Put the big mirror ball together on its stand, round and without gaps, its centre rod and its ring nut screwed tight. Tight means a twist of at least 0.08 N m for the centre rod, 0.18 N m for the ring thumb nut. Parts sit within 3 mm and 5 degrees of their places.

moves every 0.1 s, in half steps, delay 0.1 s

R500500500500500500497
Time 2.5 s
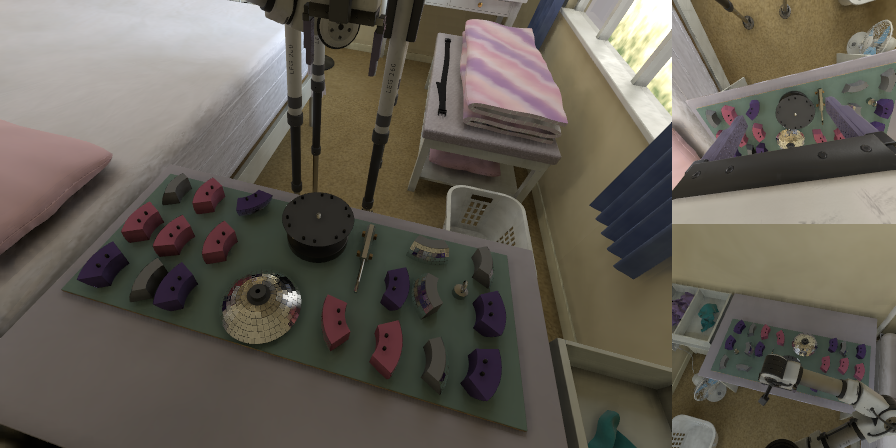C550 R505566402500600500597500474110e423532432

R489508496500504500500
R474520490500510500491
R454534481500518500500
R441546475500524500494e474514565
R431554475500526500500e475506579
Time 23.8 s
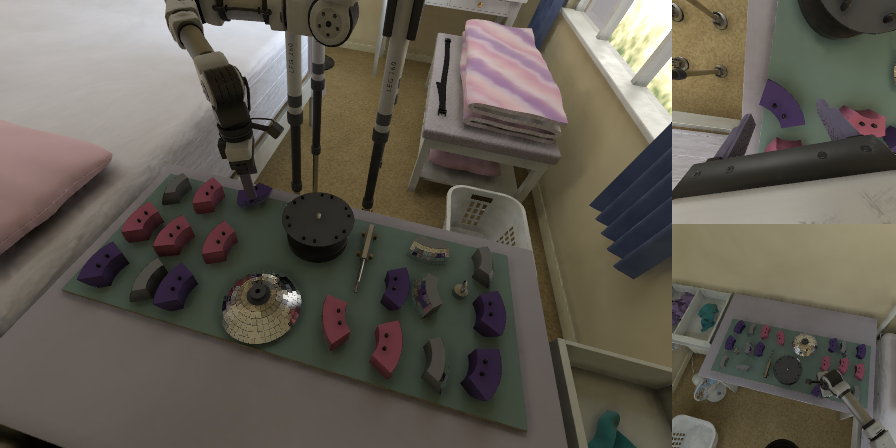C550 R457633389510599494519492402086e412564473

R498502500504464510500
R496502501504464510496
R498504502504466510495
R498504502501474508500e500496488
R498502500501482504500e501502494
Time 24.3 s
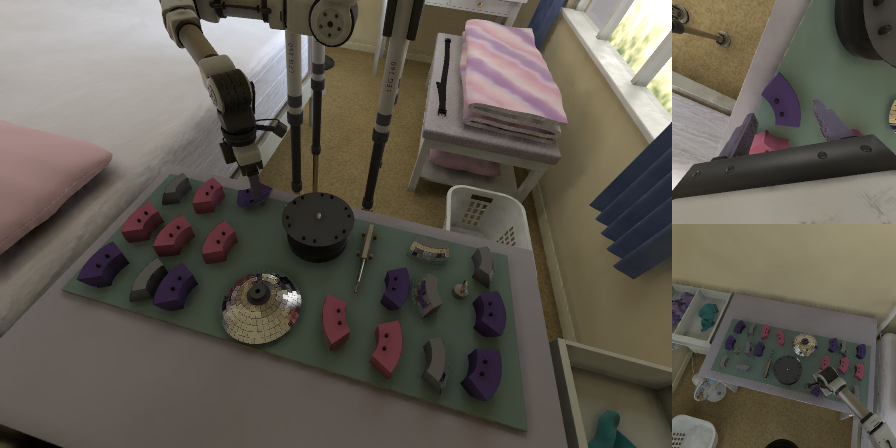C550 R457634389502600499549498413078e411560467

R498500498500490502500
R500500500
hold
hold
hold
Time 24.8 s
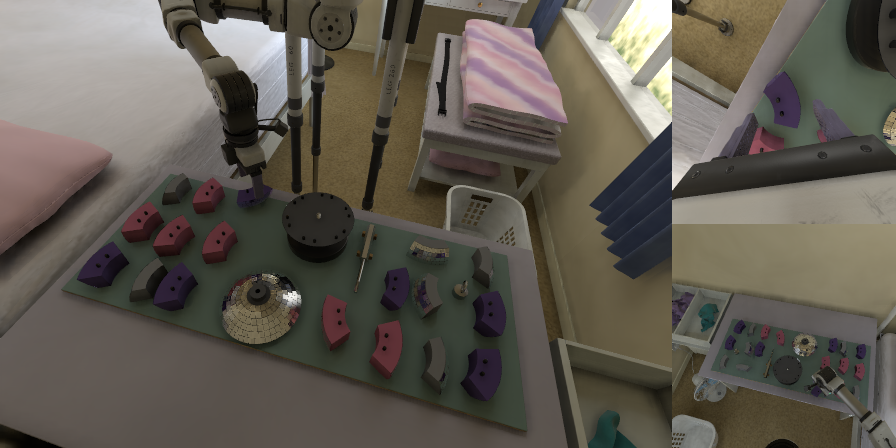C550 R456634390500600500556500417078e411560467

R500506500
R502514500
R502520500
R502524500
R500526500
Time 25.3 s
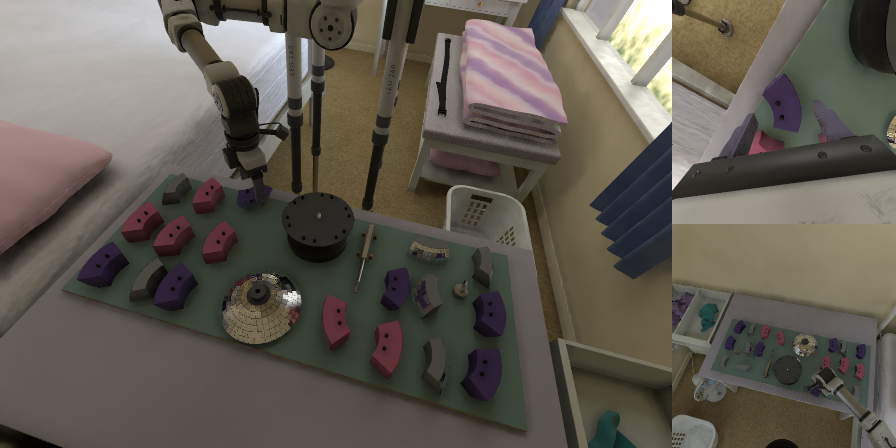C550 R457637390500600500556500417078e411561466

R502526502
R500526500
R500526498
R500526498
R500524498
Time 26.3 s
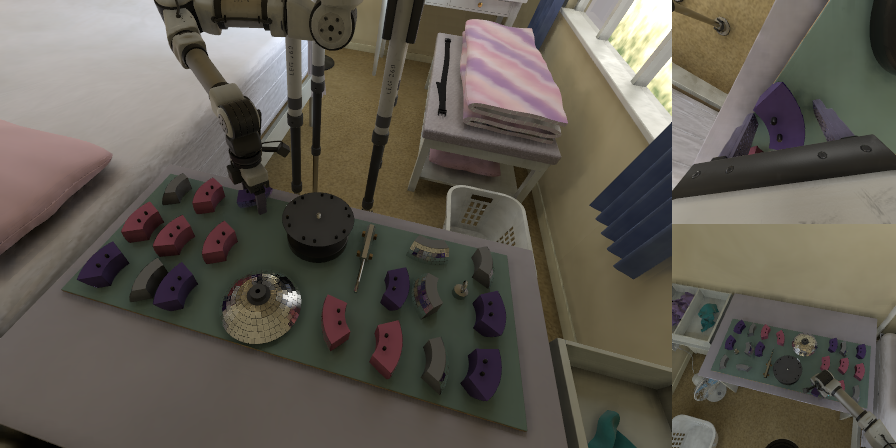C550 R457647389500600500556500417078e411567464

hold
R500500500500500500497
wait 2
R500500500500500500497
hold
R500500500500500500497
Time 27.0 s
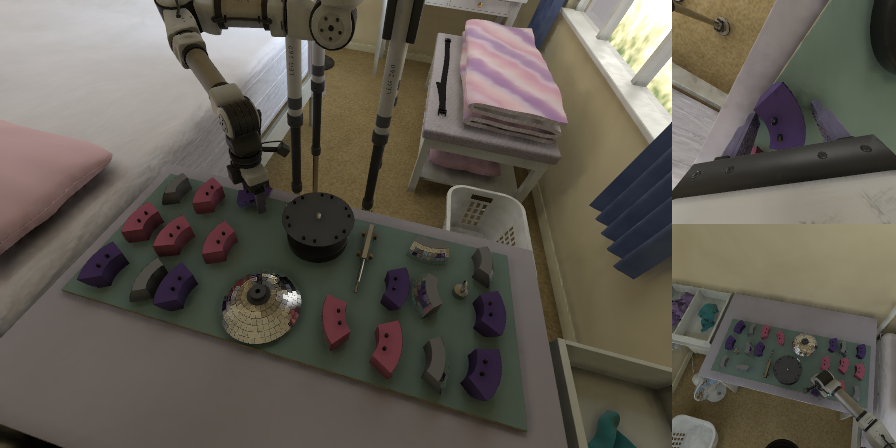C550 R457647389500600500556500417073e411567464

hold
R500500500500500500497
hold
R500500500500500500497
hold
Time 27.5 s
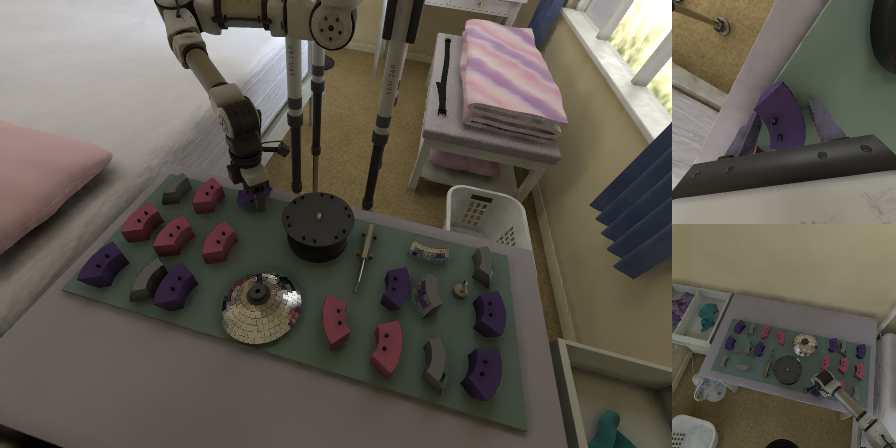C550 R457647389500600500556500417064e411567464

R500500500500500500497
hold
R500500500500500500497
hold
R500500500500500500497
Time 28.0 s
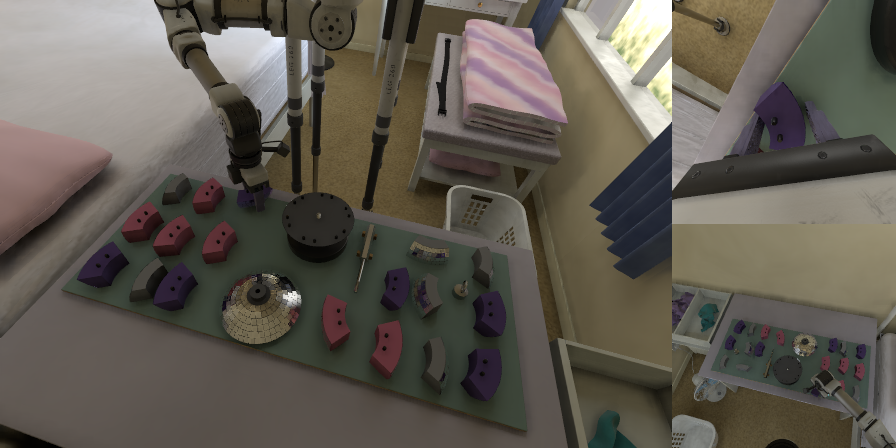C550 R457647389500600500556500417058e411567464

hold
R500500500500500500497
hold
R500500500500500500497
hold
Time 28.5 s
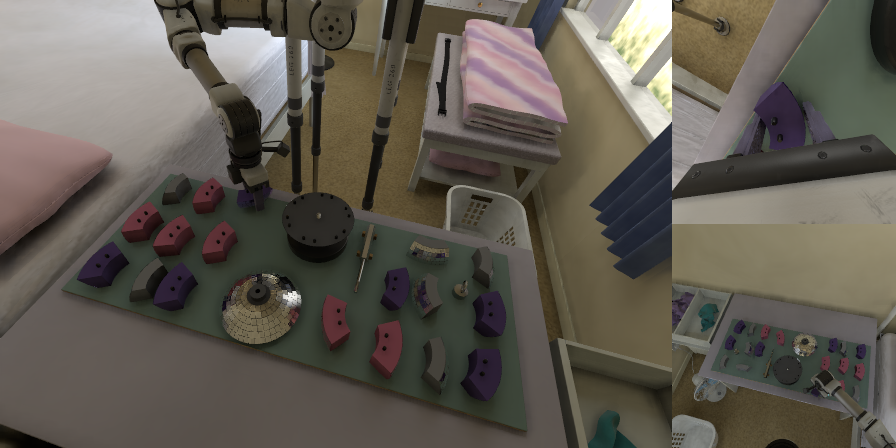C550 R457647389500600500556500417049e411567464

R500500500500500500497
hold
R500500500500500500497
hold
R500500500500500500497
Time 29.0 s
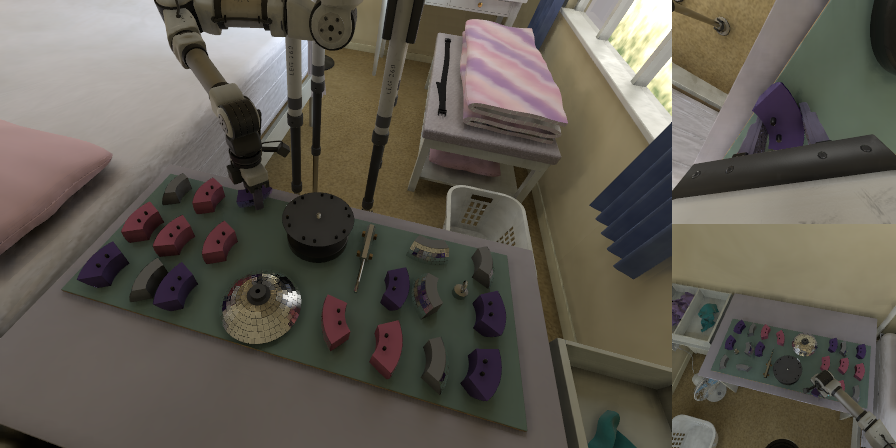C550 R457647389500600500556500417042e411567464

hold
hold
R500500500500500500497
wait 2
R502480500
R504460499
R502438500e501470506
R500426500e502468510
R498420498
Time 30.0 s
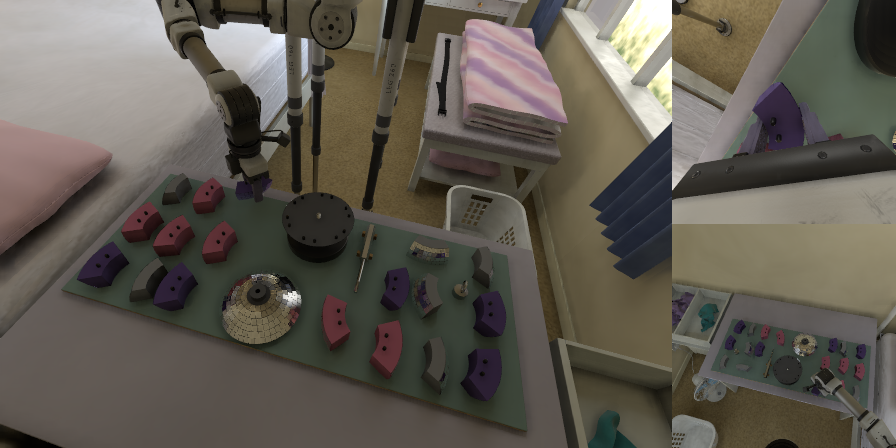C550 R457638389500600500556500417042e411563465

R501422496
R510426484500504500500
R520434472500510500500
R530454461500520500500
R539472453500528500500
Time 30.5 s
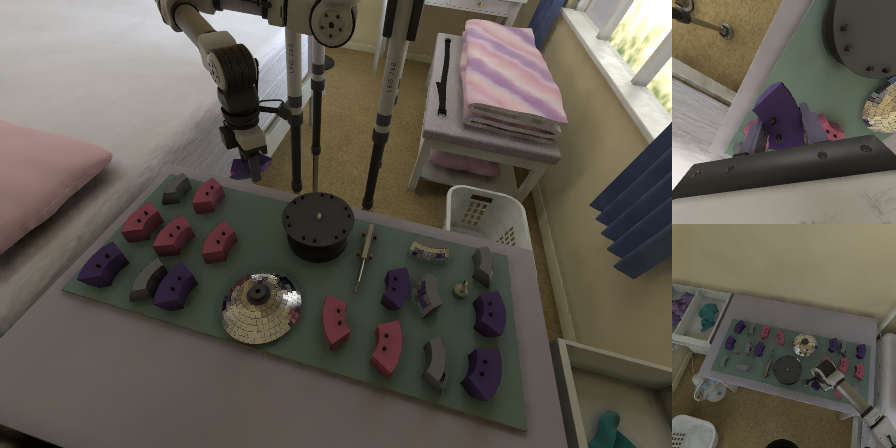C550 R460620385500600500552500415042e412554463

R546486448500534500500
R552494445500536500500
R551498441500536500500
R549500439500536500500
R548498437500536500500
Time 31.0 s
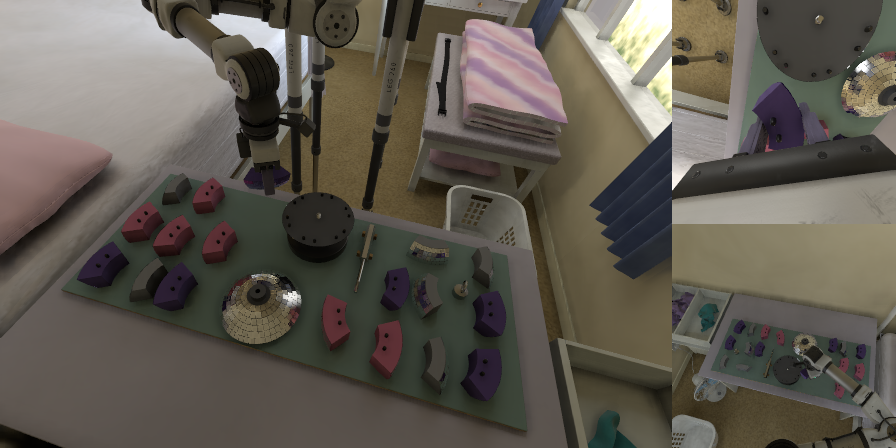C550 R471617372500600500525500403042e414550444

R550498437500534500500
R554498436498534500500
R557498438498536498500
R555500438498536498500
R551506439500534500500
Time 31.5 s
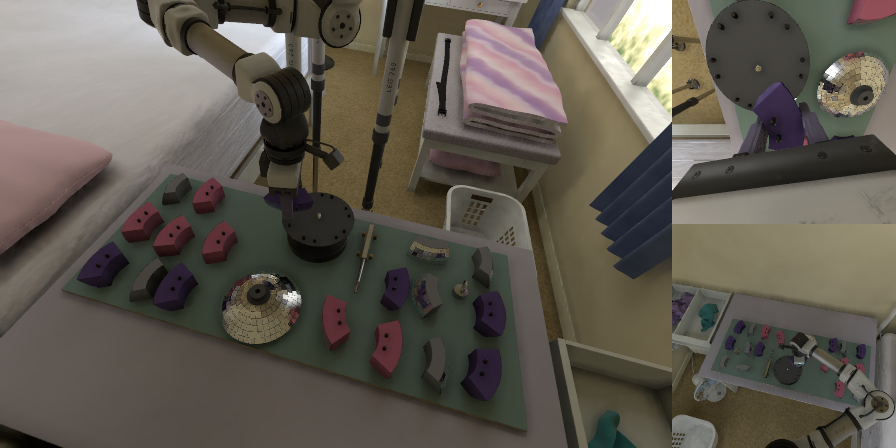C550 R485617356500600500494500400042e422549423

R544520446500528500500
R534534458500522500500
R518538477498514500500
R507532491
R500518500
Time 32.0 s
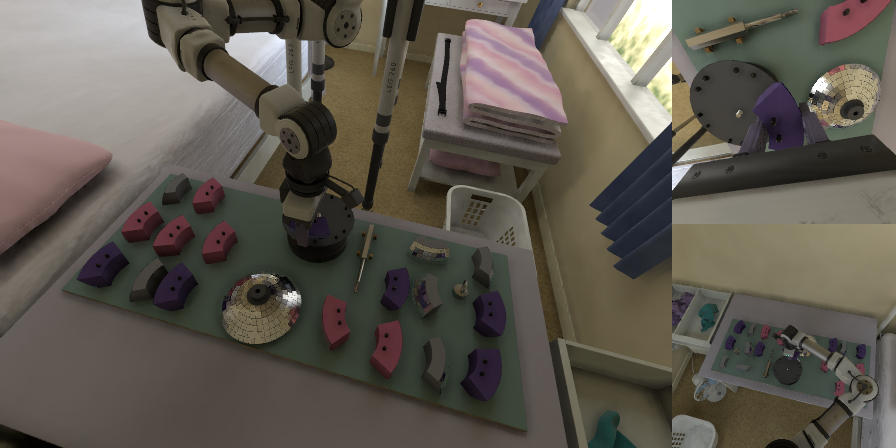C550 R493623345500600500474500404042e430552409

hold
hold
R500500500
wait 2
R500500500500498498500
R502502498
R501504496498498498500
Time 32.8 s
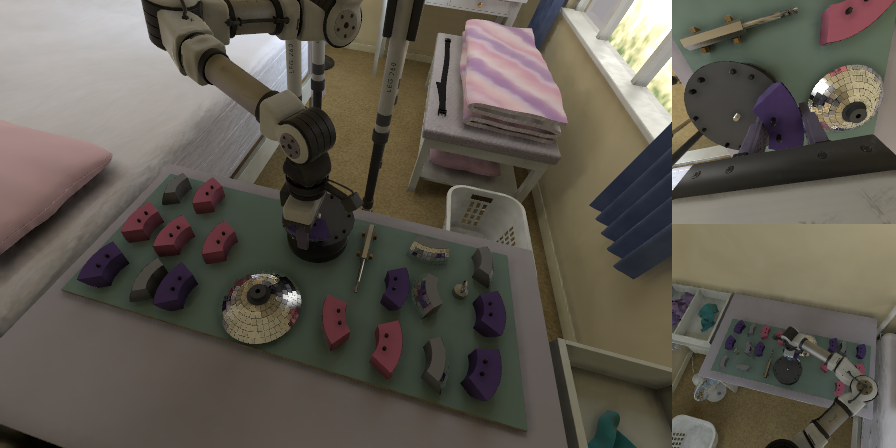C550 R493625345500600499475499403042e430553409

R501506496
R500506500
hold
R500504502
R500504500
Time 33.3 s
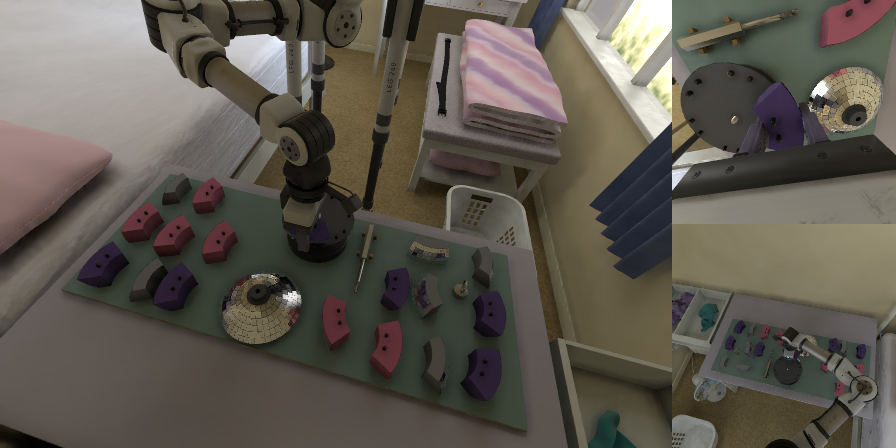C550 R493626345501600498475499403042e430554409

R500506500
R500500500
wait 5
R500496500
R498492500500502500500
R492490499500512500500
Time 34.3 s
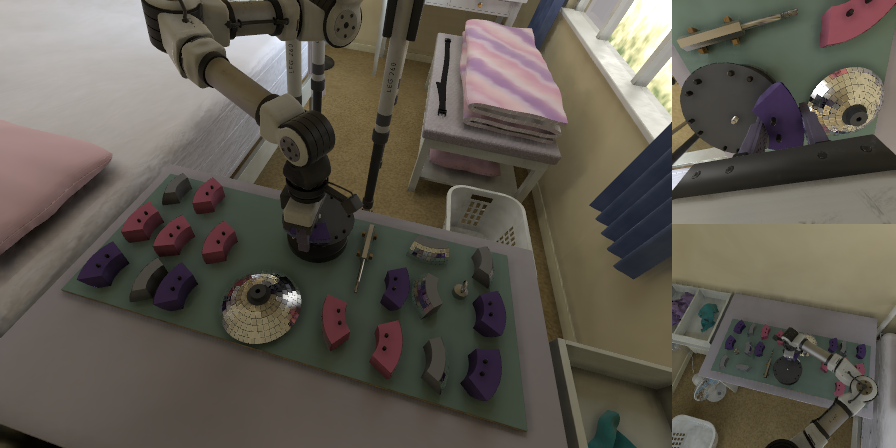C550 R493626345501600498475499403042e430554409

R486492500500520500500
R481496505500528500500
R479498508500532500500
R480500512500534500500
R482500511500536500500
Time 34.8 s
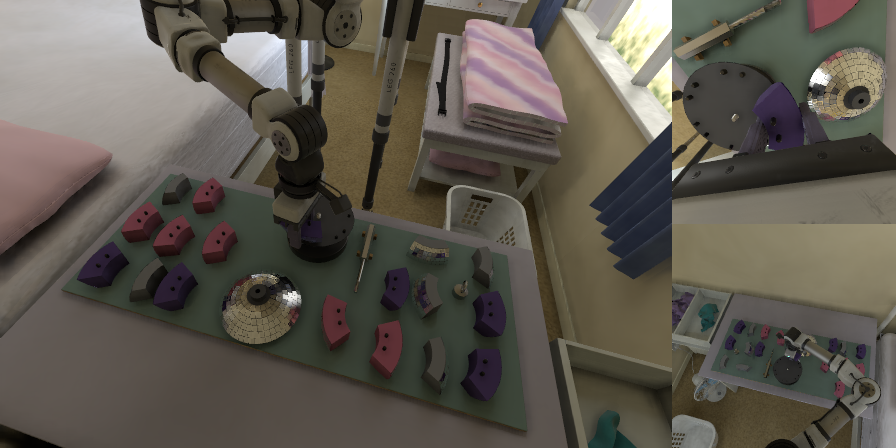C550 R490625346501600498458499409042e428553412

R480500513500536500500
R482500513500534500500
R484500511500528500500
R489502508500522500500
R493504505
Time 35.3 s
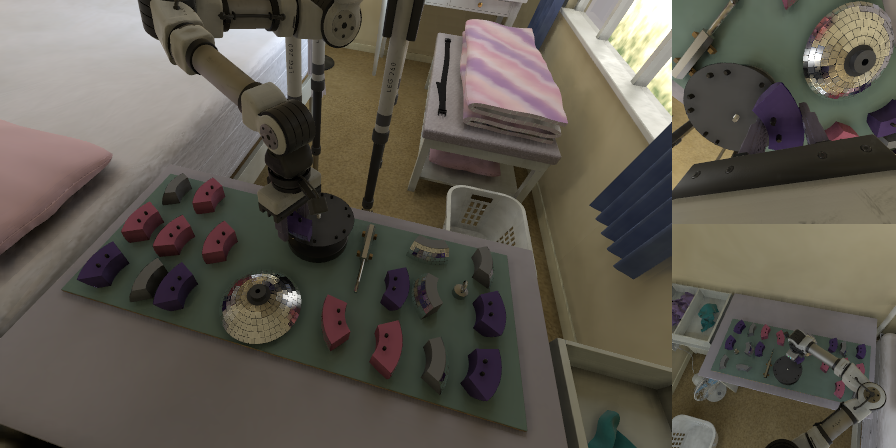C550 R485625349500600498434499425042e425552416

hold
hold
R500500502
hold
hold
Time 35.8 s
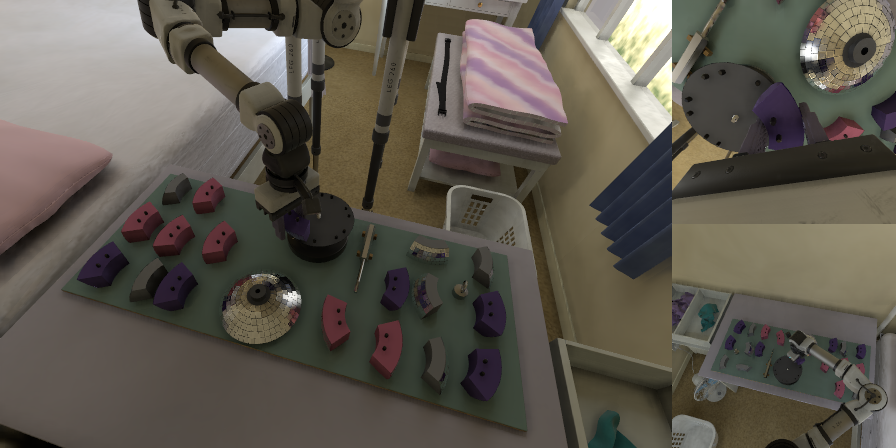C550 R484626350500600498430499429042e425552417

R500500500500502500500
hold
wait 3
R502502500
R502504502500498500500
R502506502
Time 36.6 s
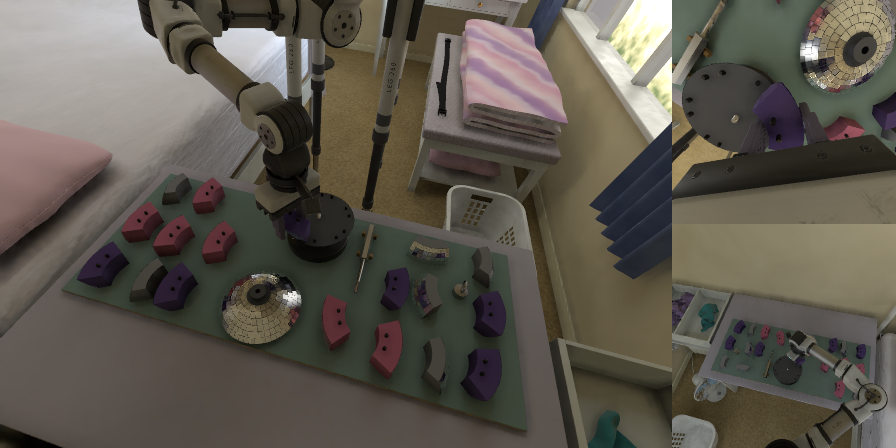C550 R484626350500600498429499429042e425552417

R500506500
R502506500
hold
R500504500
R500504500
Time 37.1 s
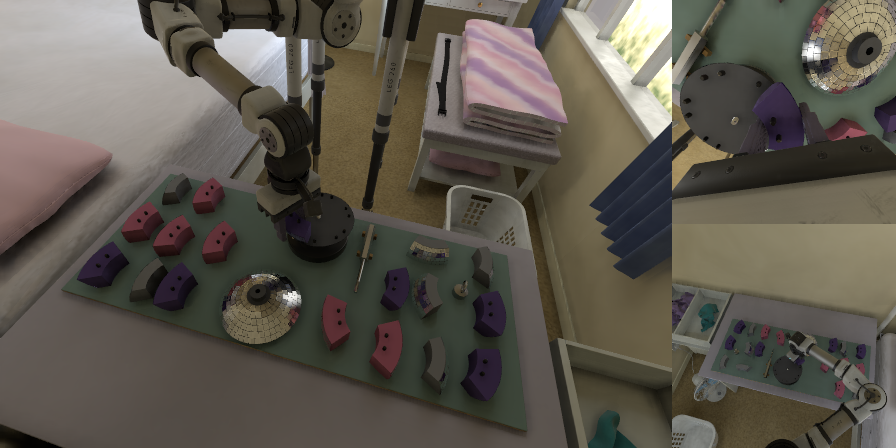C550 R485627350500600498430499429042e425552417

R500506500
R500504500
R500506500
hold
R500504500
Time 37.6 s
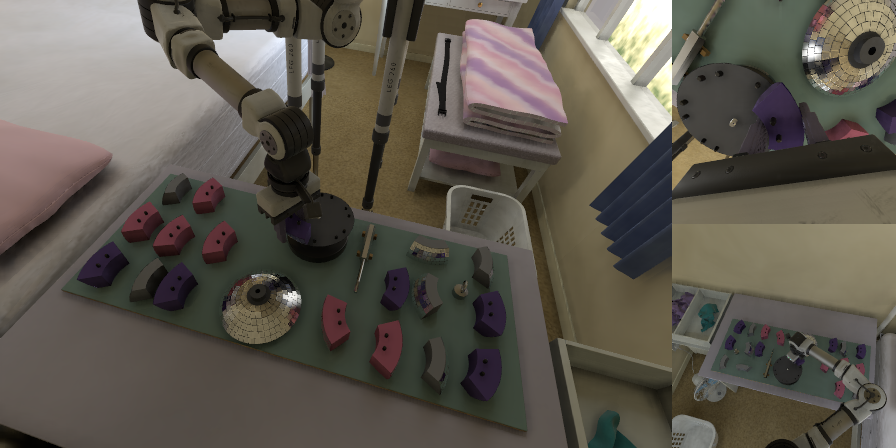C550 R485629350500600498430499429042e425553417

hold
hold
R500500500
hold
hold
hold
hold
hold
R500500500500500500526
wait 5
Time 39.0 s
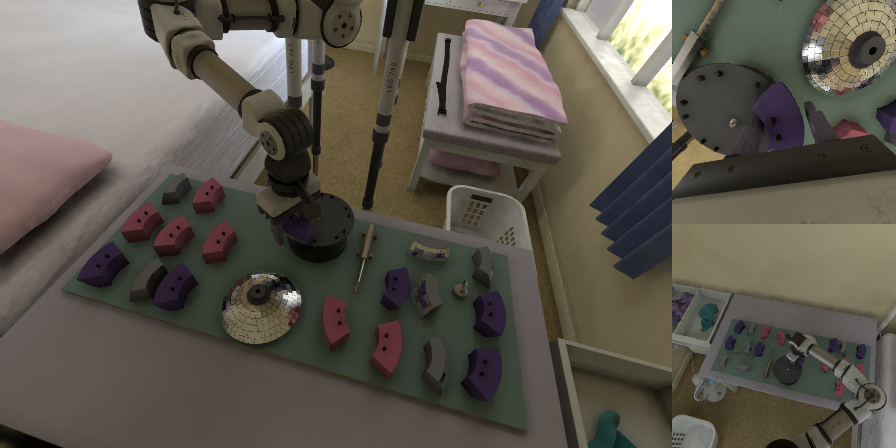C550 R485629350500600498430499429063e425553417

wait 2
R500496500
R500488500
R502478498
R502472498
R500466500
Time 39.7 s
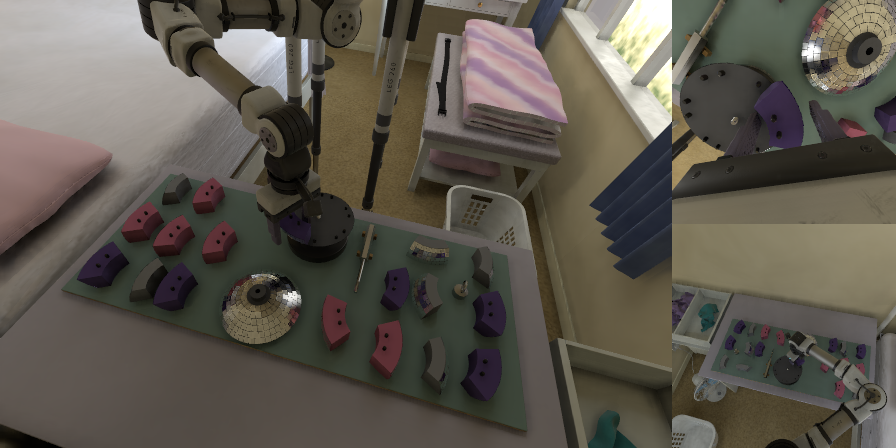C550 R485626350500600498430499429068e425552417

R498464500
R500462500
R500464500
R500470502
R500484502
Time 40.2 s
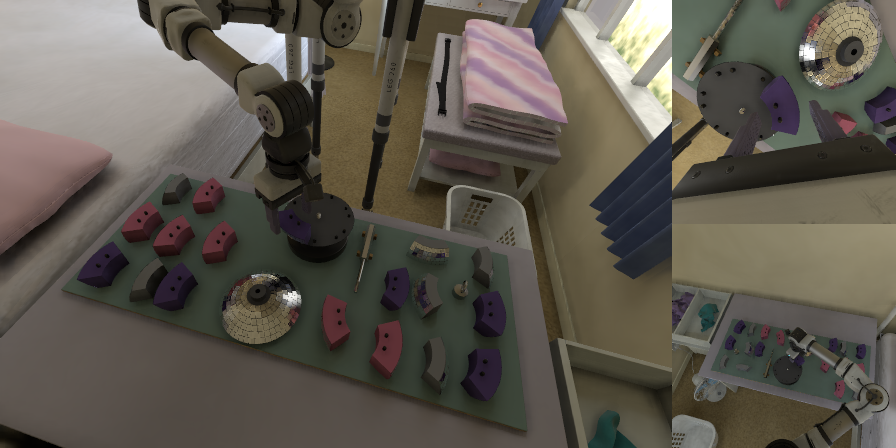C550 R485617350500600498430499429068e425547418

hold
hold
R477496496500508500504
R452492492502518500503
R421488489502526500500
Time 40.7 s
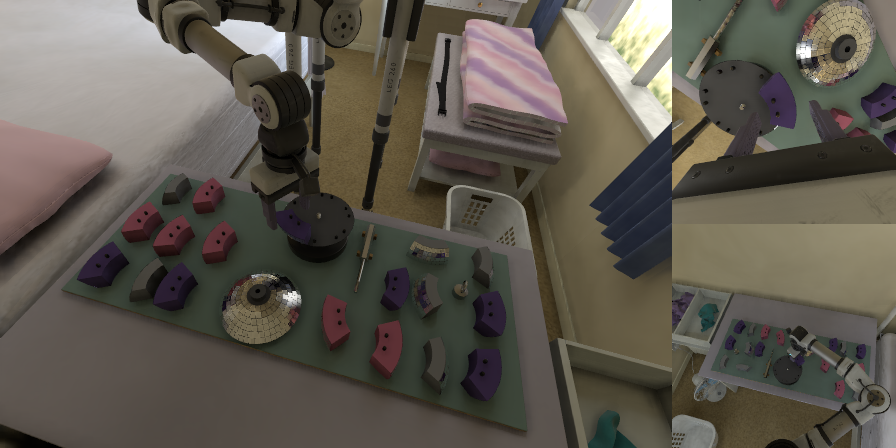C550 R482615350500600498428499431068e425546419

R405490489502532500500
R396496487502534500500
R398504485502534500500
R400512482500532502500
R399516480500532502504
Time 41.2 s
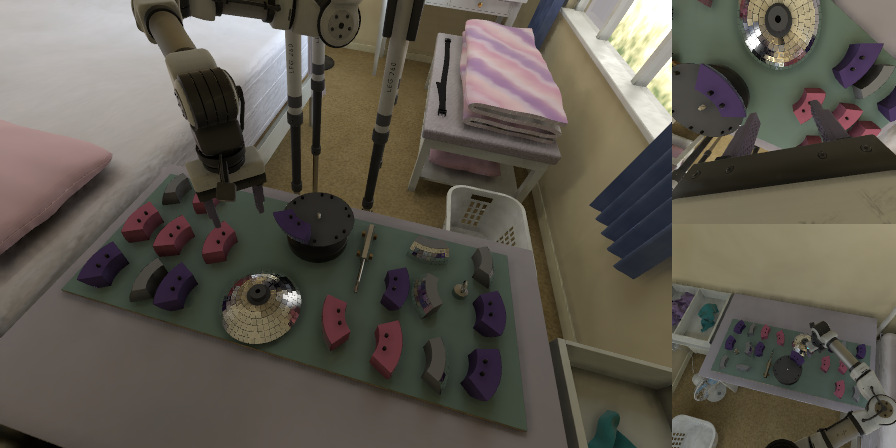C550 R458614346501600500412501453071e421546427

R400518482500532500500
R402518486500530500500
R403518488500530502500
R404516486498530502504
R404514486498532500497
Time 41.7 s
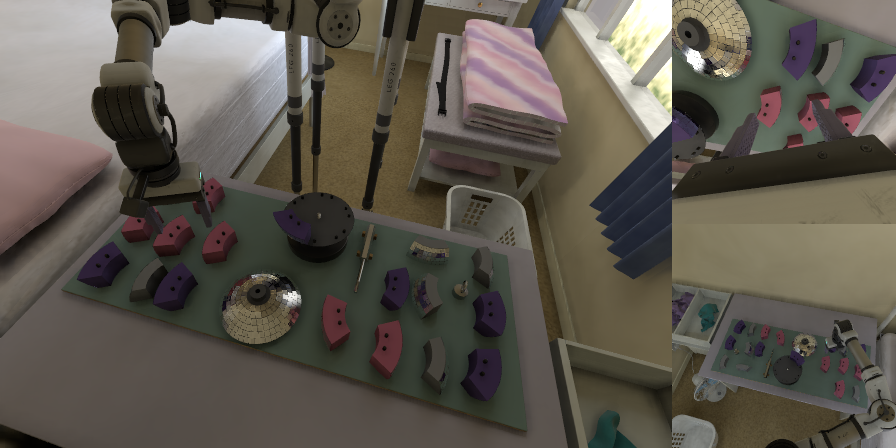C550 R433618342500600501402500479075e419549431

R403516488500532500500
R402516486500532500500
R400514484500530502500
R398514485498530502500
R400516486500530502500
